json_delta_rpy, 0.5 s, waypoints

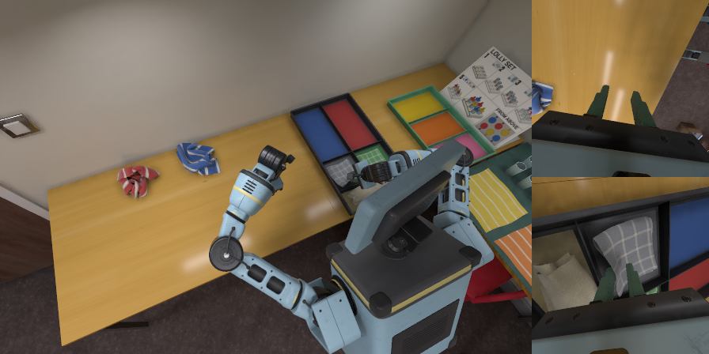R 479 -174 866, 41 0 -91, 91 1 41, 21. L 514 231 1011, 0 0 -100, -100 0 0, 40. Base. Camera 130 454 1943, 41 -22 -89, -40 -91 4

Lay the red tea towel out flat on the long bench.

{"right": {"position": {"x": -2.0, "y": -4.6, "z": 35.0}, "rotation": {"roll": -0.2, "pitch": 4.1, "yaw": -0.5}, "grip": 0.27}, "left": {"position": {"x": -0.6, "y": 0.0, "z": -0.3}, "rotation": {"roll": -0.1, "pitch": -0.2, "yaw": 0.0}}, "base": {"forward": -0.1, "left": 0.1, "turn_left": 0.0}}
